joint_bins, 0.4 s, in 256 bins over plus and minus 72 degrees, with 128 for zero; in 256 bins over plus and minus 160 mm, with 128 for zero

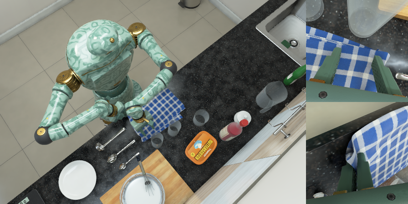R joints 123 54 -101 141 -117 62 -104, 433 -91 27, 31 50 -81, -9 86 50, 4. L joints 114 -1 -86 83 106 -113 -61, 585 -67 56, 48 3 -88, 0 -100 -3, 50. Torso joints 189. Camera 807 -209 1280, -26 21 -94, 64 77 -1

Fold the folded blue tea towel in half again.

128 128 128 128 128 128 128 1 127 115 128 111 127 129 124 116 128
